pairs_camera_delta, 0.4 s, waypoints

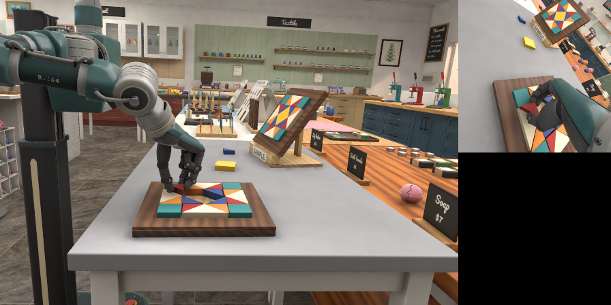R -108 66 676, -5 97 22, 65 -13 75, 21, tips 14 29 124, 24 65 125, 6 65 125, -10 43 56, -22 42 51. Base. Camera 261, 5 -97 -22

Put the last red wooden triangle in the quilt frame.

position x=+0 y=+1 z=+0 grip=+19 thumb thumb_x=+1 thumb_y=-11 thumb_z=+1 index index_x=+0 index_y=+10 index_z=+1 middle middle_x=+0 middle_y=+7 middle_z=+0 ring ring_x=+0 ring_y=-2 ring_z=+7 little little_x=+1 little_y=-2 little_z=+7 | base forward=+0 left=+0 turn_left=+0.0
